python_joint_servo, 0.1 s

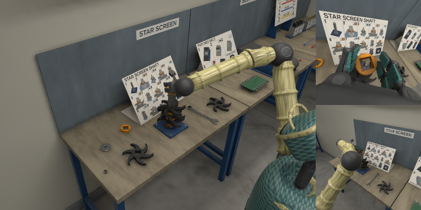R joints 157 31 43 112 82 89 103, 731 -280 293, 57 -64 -52, -73 -68 5, 56. Torso joints 330. Base. Camera 212 806 1062, 39 -70 -60, -87 -49 0
arm.servo_j([2.743, 0.548, 0.742, 1.948, 1.436, 1.545, 1.802])
arm.gripper.move(0.056)
torso.move(0.330)
base.move(0.000, 0.000, 0.000)

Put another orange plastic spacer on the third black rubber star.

arm.servo_j([2.733, 0.553, 0.735, 1.966, 1.426, 1.537, 1.824])
arm.gripper.move(0.047)
